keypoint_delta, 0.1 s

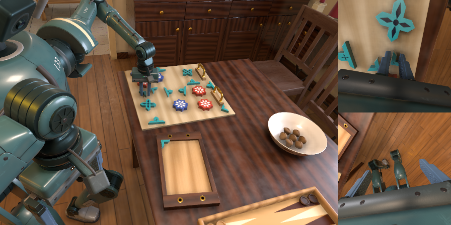R -136 412 212, 0 100 0, -42 0 -91, 110. L -56 672 840, 0 100 0, -100 0 -7, 20. Base. Camera 701, 5 68 73, 100 -8 0

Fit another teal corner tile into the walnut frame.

R500500500 L500500500513500501487500499 B500500500
